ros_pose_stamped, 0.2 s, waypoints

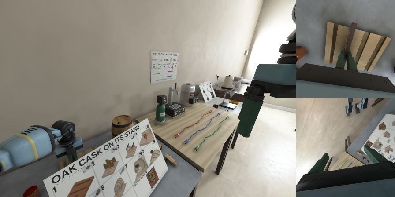R 355 -247 438, 0 0 -100, 0 100 0, 110. L 610 406 48, 0 1 -100, 64 -77 0, 9. Base. Camera 182 0 565, 94 0 -34, 0 -100 0
right_pose: {position: {x: 0.3546, y: -0.2469, z: 0.4377}, orientation: {x: 0.000, y: 1.000, z: 0.001, w: 0.001}}
right_gripper: {position: 0.1100}
left_pose: {position: {x: 0.6099, y: 0.4055, z: 0.0476}, orientation: {x: -0.941, y: -0.339, z: -0.003, w: 0.002}}
left_gripper: {position: 0.0089}
base: {forward: 0.0000, left: 0.0000, turn_left: 0.000}

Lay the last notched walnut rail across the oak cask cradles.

right_pose: {position: {x: 0.3543, y: -0.2469, z: 0.4383}, orientation: {x: 0.000, y: 1.000, z: 0.000, w: 0.000}}
left_pose: {position: {x: 0.6051, y: 0.4040, z: 0.0727}, orientation: {x: -0.942, y: -0.335, z: -0.003, w: 0.002}}
left_gripper: {position: 0.0000}
base: {forward: 0.0004, left: -0.0004, turn_left: 0.000}
